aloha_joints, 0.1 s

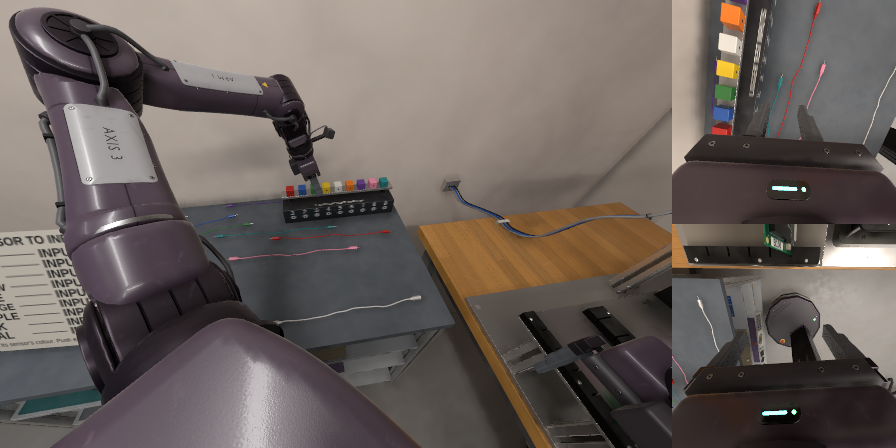R joints 147 45 -115 136 -73 39 -148, 326 -152 1092, 0 0 -100, -55 -83 0, 110. L joints -20 124 1 92 -48 34 83, 497 482 1024, 22 -14 -97, -52 -85 1, 40. Torso joints 725. Base. Head 42 45. Camera 114 55 1438, 52 47 -71, 67 -74 0
[-0.345, 2.167, 0.010, 1.603, -0.845, 0.601, 1.453, 0.36, 2.562, 0.783, -2.009, 2.375, -1.282, 0.679, -2.589, 1.00, 0.725, 0.000, 0.000, 0.000, 0.734, 0.787]

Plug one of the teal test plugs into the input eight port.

[-0.516, 2.136, 0.076, 1.543, -0.710, 0.588, 1.386, 0.32, 2.567, 0.793, -2.011, 2.385, -1.292, 0.673, -2.584, 1.00, 0.725, 0.000, 0.000, 0.000, 0.734, 0.787]
